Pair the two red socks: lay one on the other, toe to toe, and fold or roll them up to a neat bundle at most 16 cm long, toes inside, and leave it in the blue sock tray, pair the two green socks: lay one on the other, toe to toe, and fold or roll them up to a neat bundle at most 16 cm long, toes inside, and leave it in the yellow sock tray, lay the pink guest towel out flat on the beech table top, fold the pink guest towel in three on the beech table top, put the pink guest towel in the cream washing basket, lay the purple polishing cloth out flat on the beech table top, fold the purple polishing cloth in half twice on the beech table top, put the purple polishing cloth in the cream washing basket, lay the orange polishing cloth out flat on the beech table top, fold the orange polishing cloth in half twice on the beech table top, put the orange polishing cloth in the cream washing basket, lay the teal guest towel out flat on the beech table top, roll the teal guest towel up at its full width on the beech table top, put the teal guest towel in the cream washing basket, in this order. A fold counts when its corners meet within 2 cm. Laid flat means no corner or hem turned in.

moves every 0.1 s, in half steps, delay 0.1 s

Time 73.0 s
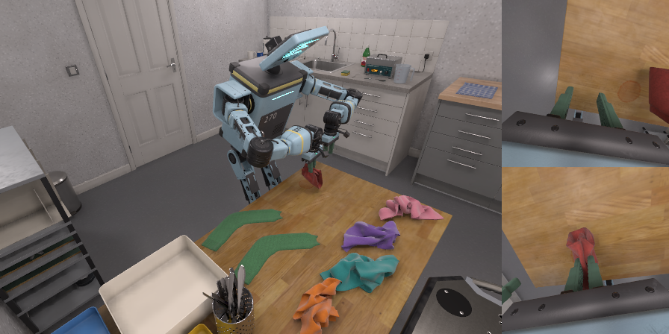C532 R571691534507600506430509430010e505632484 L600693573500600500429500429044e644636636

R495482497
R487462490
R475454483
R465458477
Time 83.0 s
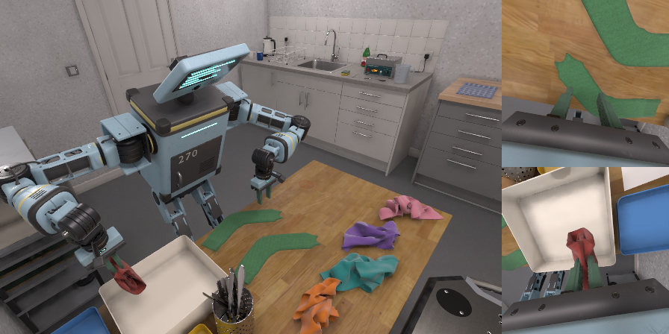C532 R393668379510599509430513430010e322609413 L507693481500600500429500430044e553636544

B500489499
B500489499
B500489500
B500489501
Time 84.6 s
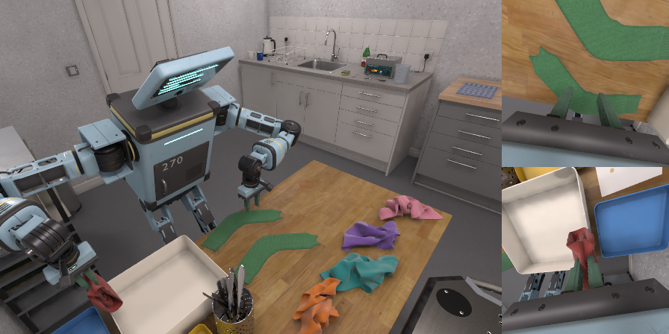C532 R380668367510599510430514430010e309609400 L495693469500600500429500430044e540636531

B500493500
B500493500
B500493500
B500494500
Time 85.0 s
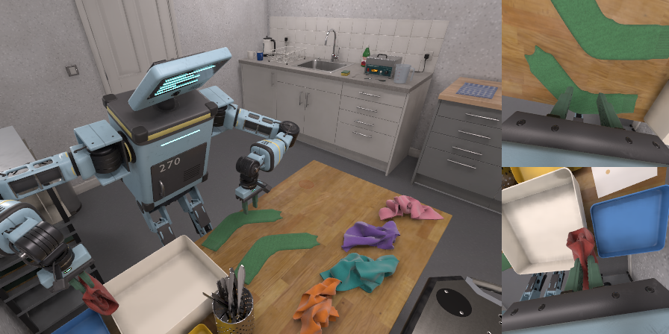C532 R378668365510599510430514430010e306609398 L492693466500600500429500430044e537636529

B500494500
B500495500
B500496500
B500497500
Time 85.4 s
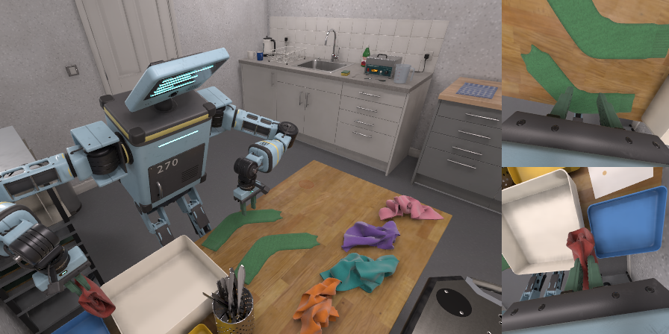C532 R376668363510599510430514430010e304609396 L491693465500600500429500430044e535636527

B500497500
B500497500
hold
hold
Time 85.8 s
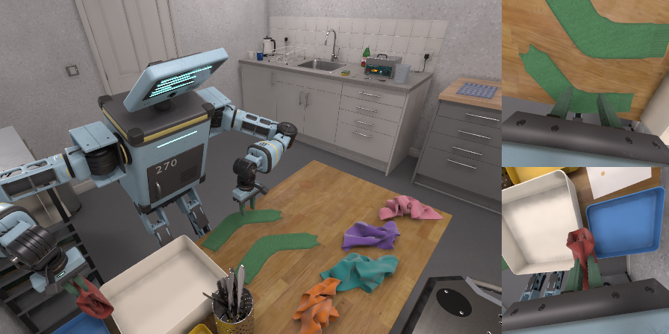C532 R375668362510599510430513430010e304609395 L490693464500600500429500430044e535636526

B500499500
B500495500
B500488500
B499480500
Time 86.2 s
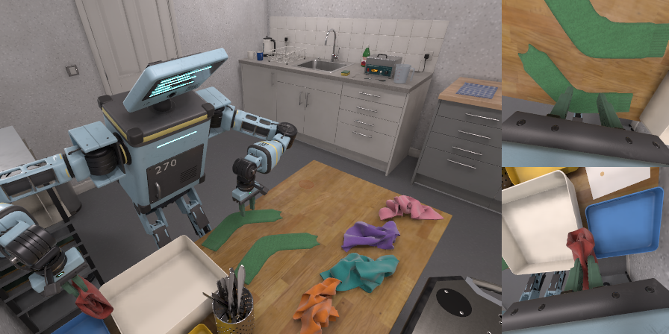C532 R375668361509599509430513430010e303609395 L489693463500600500429500430044e534636526

R496502495501500498500 B499476500
B500477500
B500484500
hold
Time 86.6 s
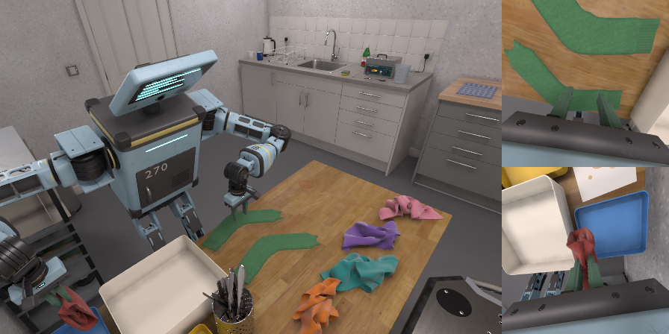C532 R367668354510599510430514430010e296609389 L481693456500600500429500430044e527636520

hold
B500500500
hold
hold
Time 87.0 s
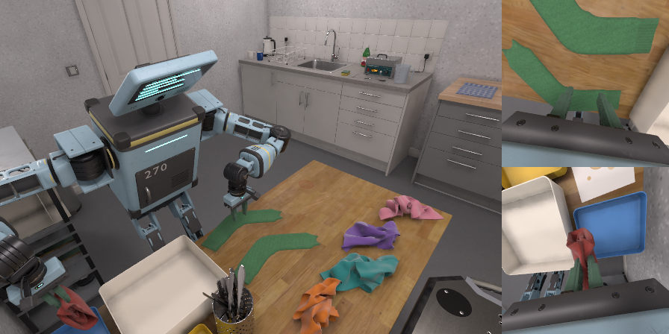C532 R367668354510599509430514430010e295609387 L482693456500600500429500430044e526636518

hold
hold
hold
hold
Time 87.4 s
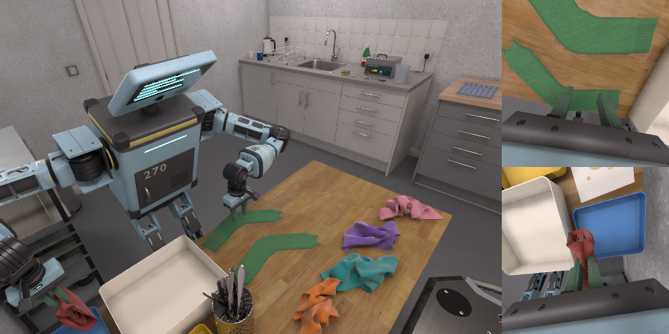C532 R367668354510599510430514430010e295609387 L481693456500600500429500430044e526636518

hold
hold
R500530500
R501560498
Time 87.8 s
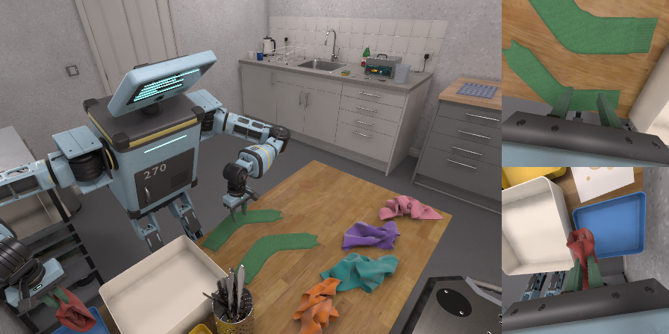C532 R367668354510599510430514430010e295609387 L481693456500600500429500430044e526636518

R499574497
R500574496
R501572498
R500570500
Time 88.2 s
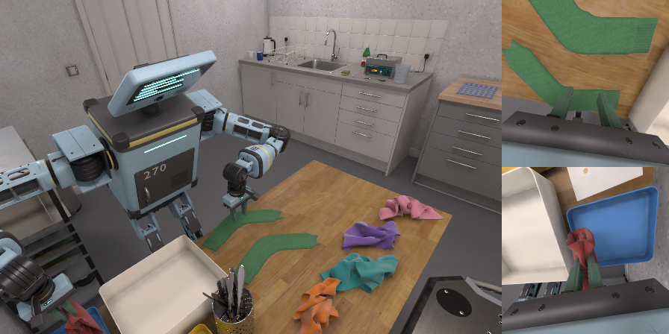C532 R367685353510599510430514430010e296610385 L481693456500600500429500430044e526636518

R498572499499502502500
R498570499
R494552494501500498500
R490532490503500495500
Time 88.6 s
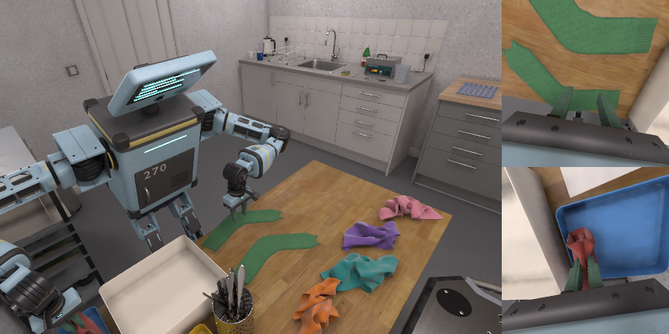C532 R367698353509599510429513431010e300613382 L481693456500600500429500430044e526636518

R483526481506500494500
R479530476506500494500
R476532474506500494500
R474532473505500496500
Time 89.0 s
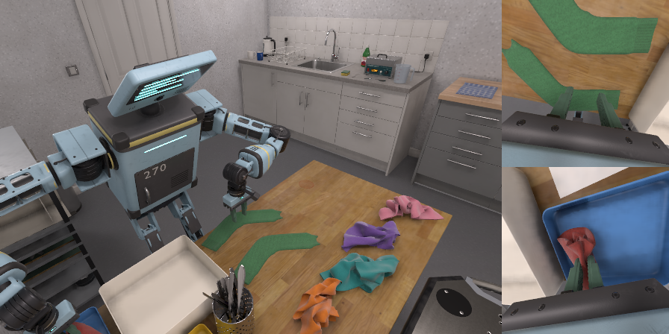C532 R363705349513598513430519431010e301614381 L481693456500600500429500430044e526636518

R470532471505500496500
R471530470504500493500
R472528472504500493500
R475526476506502494500
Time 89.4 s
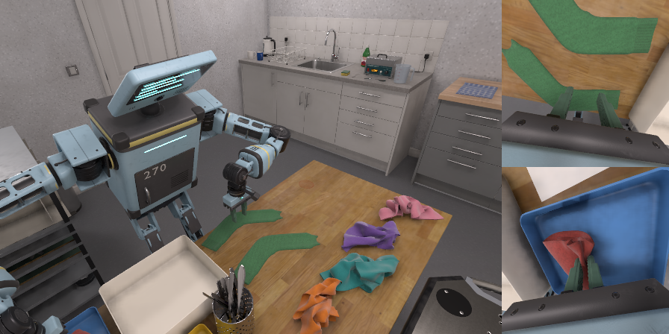C532 R357713343518597518431525432010e303616379 L481693456500600500429500430044e526636518

R480524479506502494500
R486520485505500496500
R492512491
R497506498
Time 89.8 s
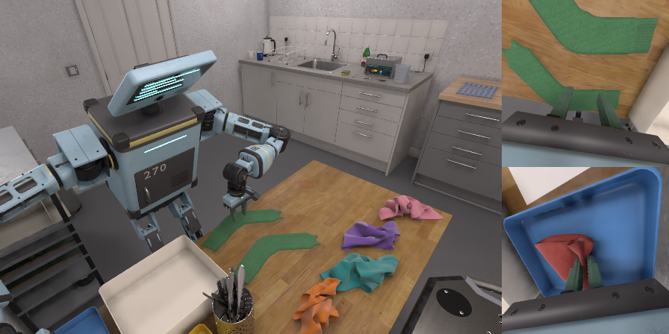C532 R353717339521595521432530433010e305619378 L481693456500600500429500430044e526636518

R500504500500500500500
hold
hold
R497500498498500503515
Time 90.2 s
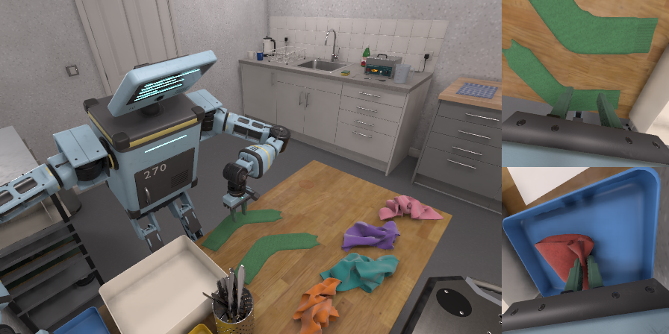C532 R353717338522595521432530433010e306619377 L481693456500600500429500430044e526636518

R494500494494500506500
R493498492493500508500
R492496491493500508512
R491496492493500508500
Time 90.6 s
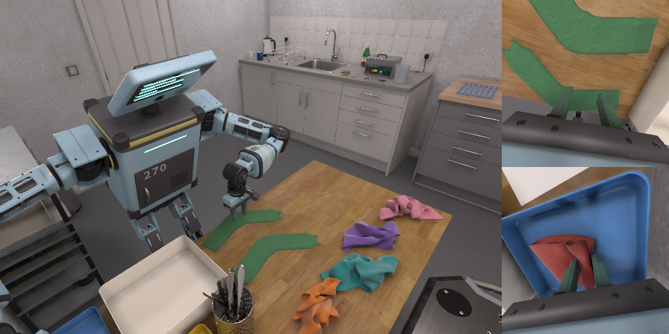C532 R352717337518597519431526432026e305619378 L481693456500600500429500430044e526636518

R491496492493500505500
R487496490493500505500
R485496489495500504500
R486496488497500505500
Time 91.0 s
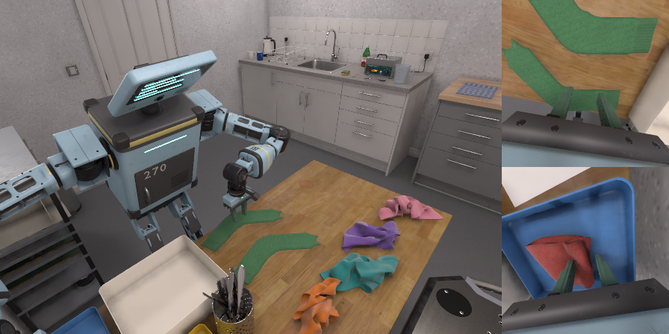C532 R349716335514598513430519431038e304618378 L481693456500600500429500430044e526636518

R486498488497500505496
R487498486495500504500
R487494486495500504500
R492476491495498504500
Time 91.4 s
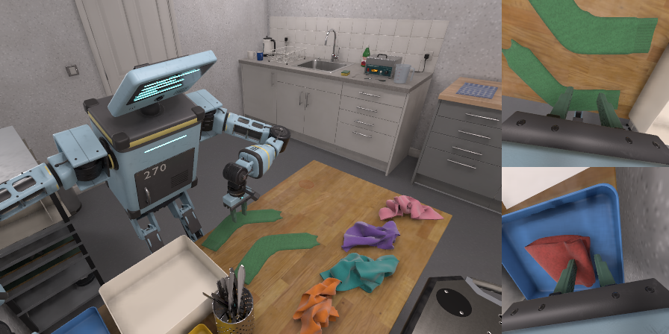C532 R346715332511599510430515431034e304618379 L481693456500600500429500430044e526636518

R497460498
R502448504499496502500
R505444507499496502505
R510438510497496501500
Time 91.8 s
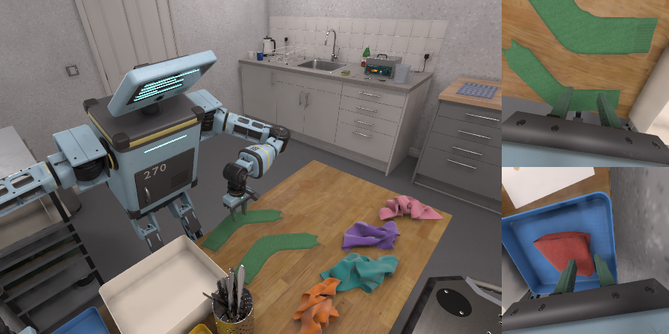C532 R346708332509599509431512429034e301615381 L481693456500600500429500430044e526636518

R514436515499496502497
R523434525499496502500e480488519
R532436537499496502500
R541444549499496502500
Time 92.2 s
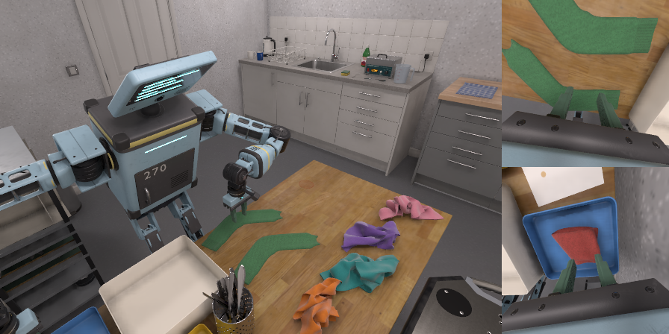C532 R349694335507599507433510427036e297611385 L481693456500600500429500430044e526636518

R550452557499496502500
R555464564499496502500
R559474569499498502500
R563482575499496502505
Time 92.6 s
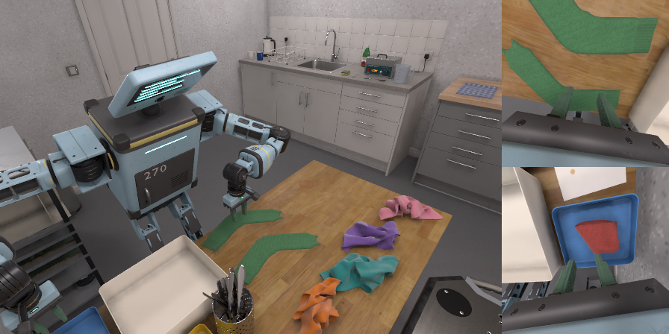C532 R360683349505600506435508425036e295609387 L481693456500600500429500430044e526637518

R565490579499496502500
R566496577499496502497
R567500576500496500500
R566502577500496500500
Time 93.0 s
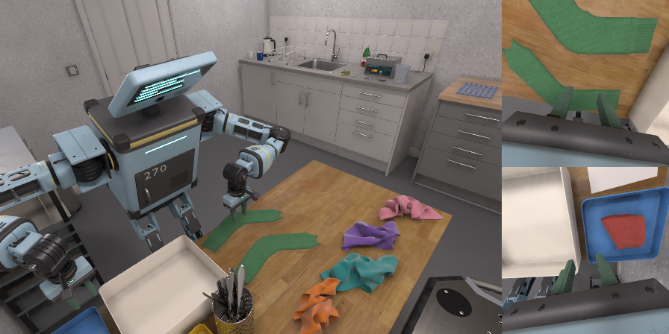C532 R374681366504600504437506423037e298611384 L481693456500600500429500430044e526637518

R565504579499496502500e549524459
R564502576499496502500
R564502574499496502500e568524454
R559508573499496502500
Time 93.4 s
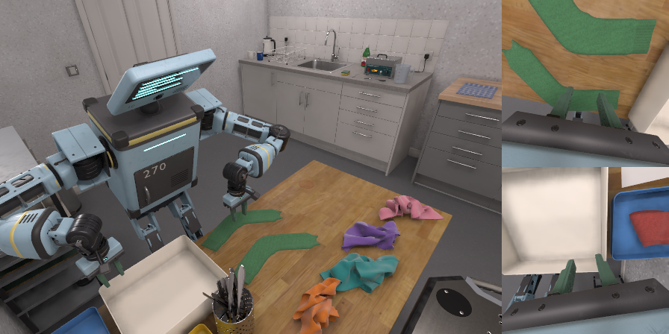C532 R387681380503600503439504421037e308616375 L481692456501600500429500430044e526635518

R559502569497496501503
R555506569499496502500
R553508565e593530466
R551508560499496502500
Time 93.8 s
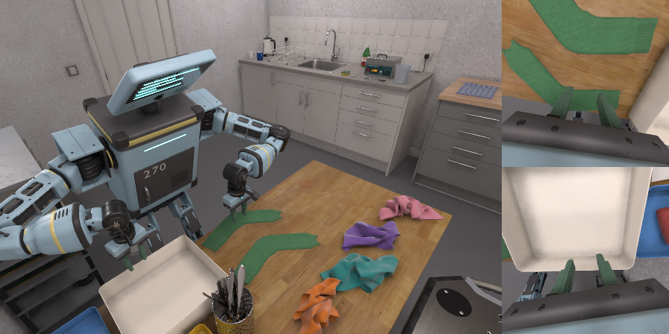C532 R400683397501600502441502419040e326623366 L481693456500600500429500430044e526636518

R548506553497496501500
R545502549498496499500
R538506545499496502505
R537506540499496502500
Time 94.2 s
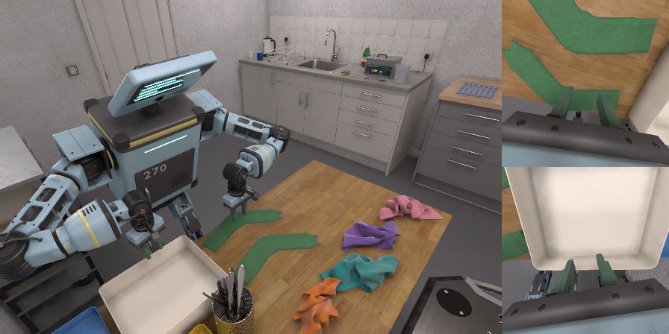C532 R410684409501600501443501418042e346629362 L481693456500600500429500430044e526636518

R531504534499496502497
R518502522
hold
R500500500
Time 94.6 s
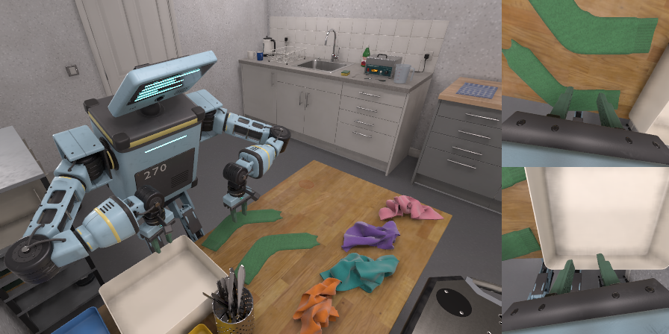C532 R416685415499600500445499417042e359633362 L481693456500600500429500430044e526636518

hold
hold
hold
B500501500
B500505500
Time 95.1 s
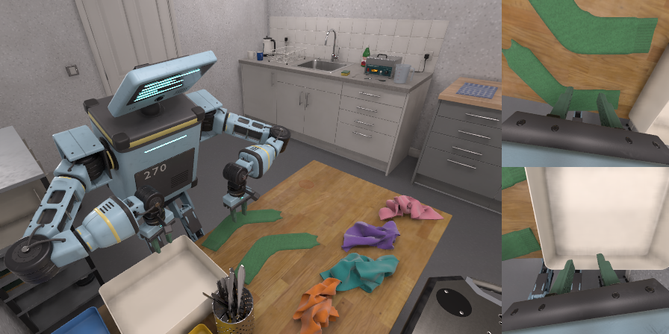C532 R416684414499600500445500417042e359633362 L481693456500600500429500430044e526636518

B499511500
B499516500
B499521501
B499526501
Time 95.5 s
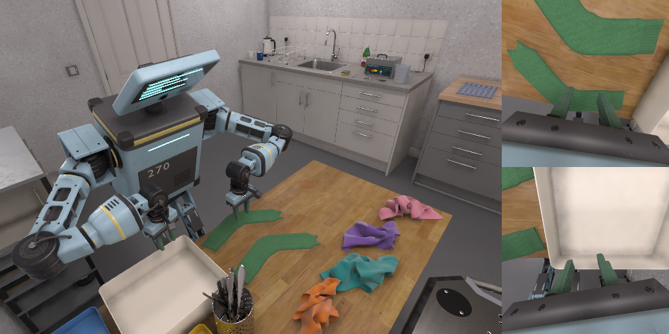C532 R419684418499600500445500417042e362633365 L484693460500600500429500430044e528636521

B499530501
B498533500
B498535500
B498536501
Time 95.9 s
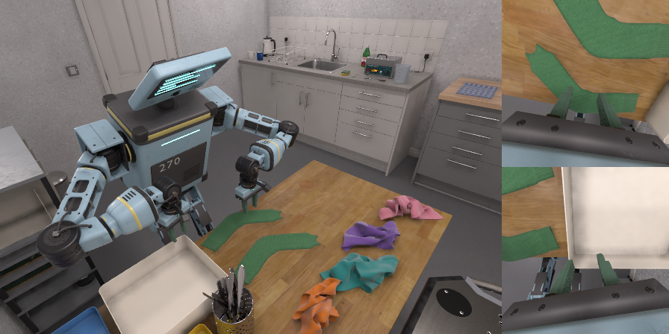C532 R428685428499600500445500416042e371633374 L493693469500600500429500429044e537636531

B499537501
B499537501
B498535501
B498532501
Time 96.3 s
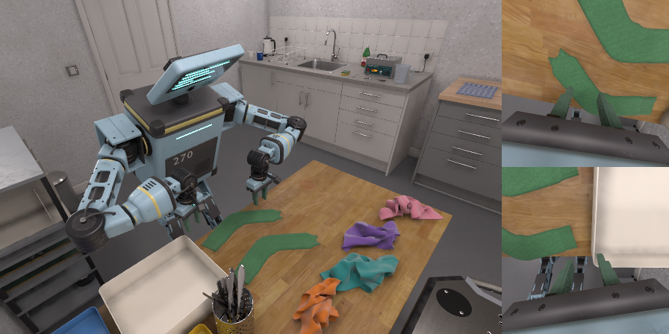C532 R439684440499600500445500416042e382633385 L505693481500600500429500429044e548636542

B498529500
B499526500
B499522500
B499517501
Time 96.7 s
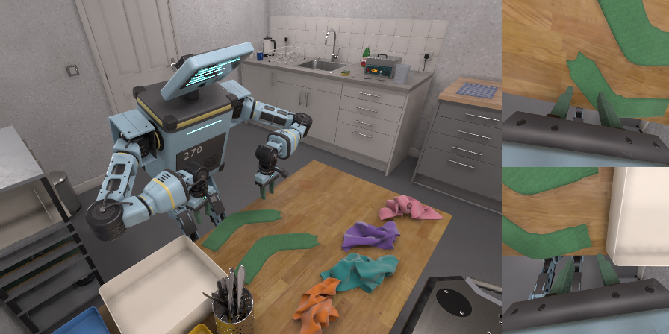C532 R448684449499600500445500416042e390633395 L513693491500600500429500429044e556636552

B499511500
B500505500
hold
hold
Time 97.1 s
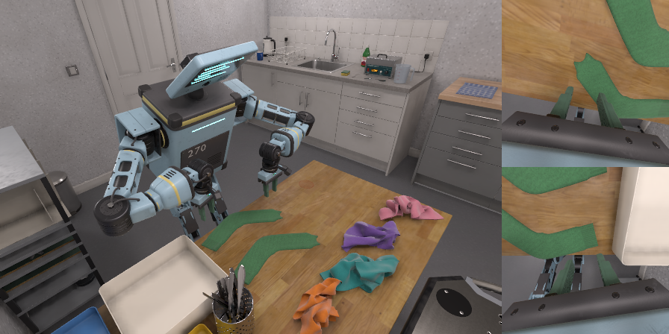C532 R450684452499600500445499416042e394633399 L515693494500600500430500429044e560636556

hold
hold
R500502500500500500503 L500502500500502500500
R501514498 L502510497500514500500
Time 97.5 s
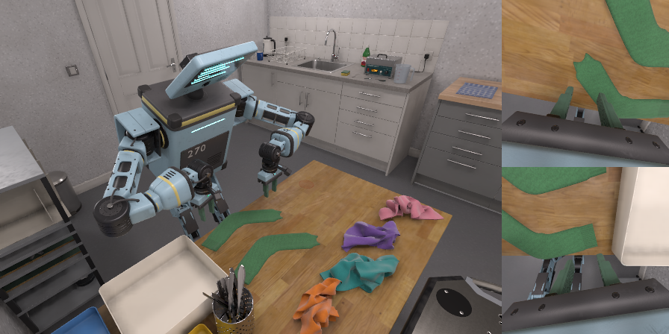C532 R450684452499600500445500416042e394633399 L515693493500600500429500429044e560636556

R501526498500500500497 L505518491500528500503
R501536498 L508526491500534500500
R502542497 L509530489500534500494
R502550497500498500500 L509536489500534500500
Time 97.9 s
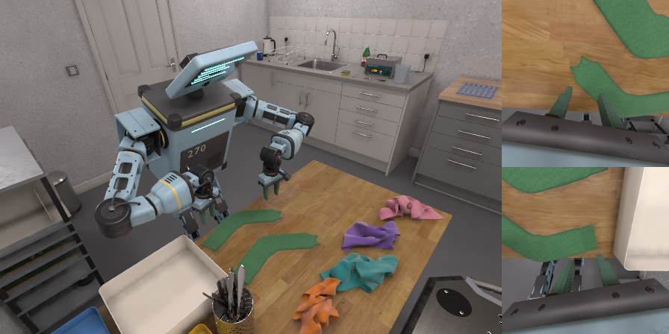C532 R451691451499600500445500416041e393635399 L517697492500600500417500445047e559637556

R502554497 L504540489500534500500
R503556495 L503546490500534500500
R503556495500500500503 L505546491500534500500
R502556497 L504546493500534500500
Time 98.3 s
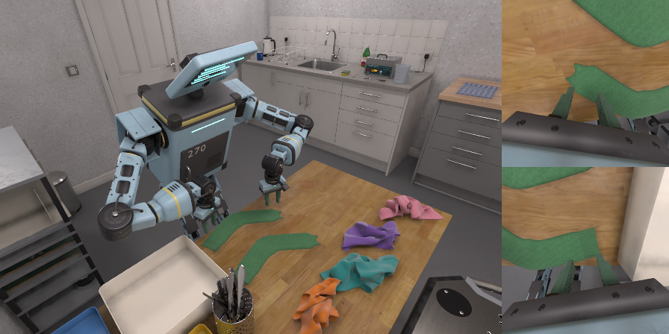C532 R451702450499600500446499416041e392641401 L518706490500600500405500467041e558640554

R499554497498498499495e496516507 L502546497500534500496
R501550498 L499542497500534500500
R501546498 L502536497498532499500
R500540500 L501532498499520502500
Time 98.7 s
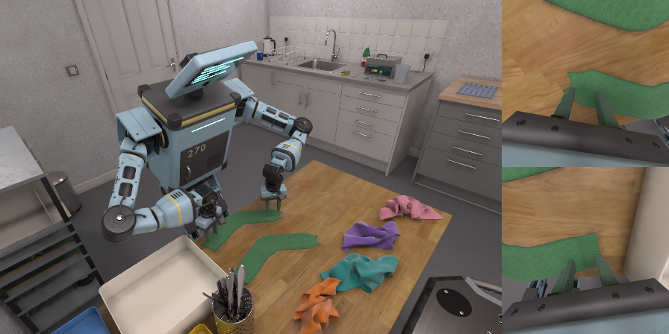C532 R452713450499600499447499415038e392645403 L518715489500600500400500492037e557643553

R502532501 L502526501e499504497
R502522501 L501520503
R502516501 L500516500
R502512501 L500512500
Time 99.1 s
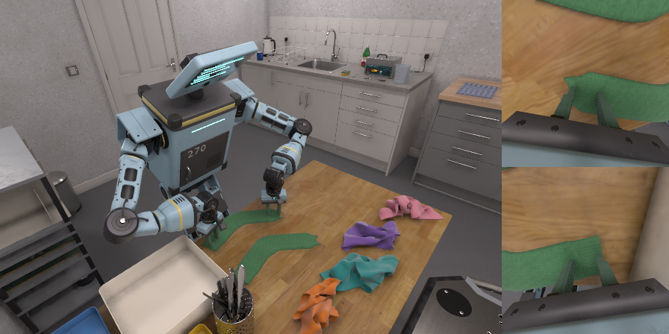C532 R452720450499600499447499415038e392649404 L519720489499600500400499498037e556644552

R499512502 L500512500
L500508500
R500502500500500500490 L498504499500500500490
R499502502502500501490 L497504501500500500490
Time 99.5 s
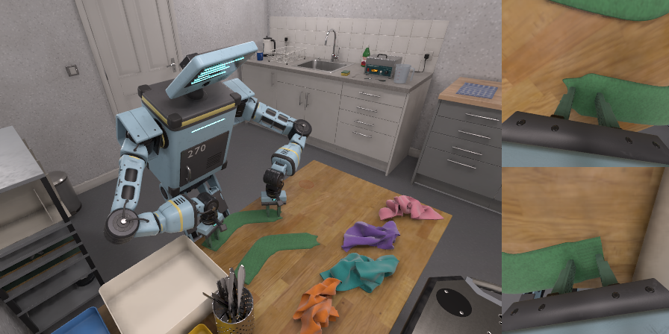C532 R452722450500600499447499415038e392650405 L519723489499600500400500498037e556645552

R502502504502500501490 L495504501500500500490
R502502504500500500495 L495504501501500498497
R502502504500500500490 L495504501501500498495
R501502505 L495504501500500500500
